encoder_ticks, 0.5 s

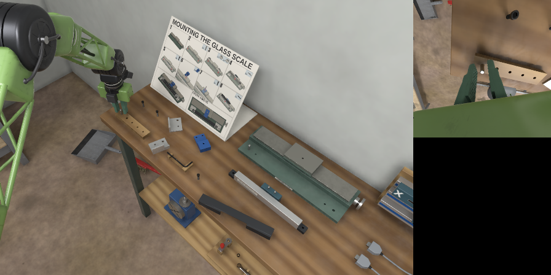R joints -10 57 83 0 40 6, 982 171 904, 0 0 -100, 8 -100 0, 23. Torso joints 755. Base. Camera 255 -418 1851, 59 20 -78, 32 -95 0
1929,2701,2988,2049,2504,2112,23,755,0,0,2048

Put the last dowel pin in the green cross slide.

1929,2701,2987,2049,2504,2112,0,755,0,0,2048
